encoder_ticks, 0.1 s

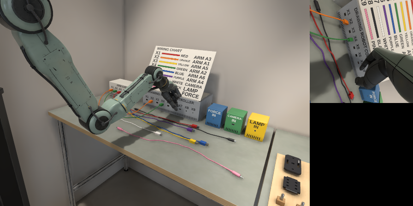R joints -31 20 100 -1 -71 -43, 652 326 98, 49 -21 -85, 44 89 4, 16, tips 19 31 149, 21 81 150, 8 53 89, -13 49 79. Torso joints 662. Base. Camera 278 -614 493, 24 90 -36, 97 -24 4
1691,2281,3183,2032,1240,1561,16,19,31,149,21,81,150,8,53,89,-13,49,79,662,0,0,2048

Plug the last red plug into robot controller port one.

1740,2304,3144,2009,1244,1592,16,19,32,149,20,81,150,8,53,89,-13,49,79,662,0,0,2048
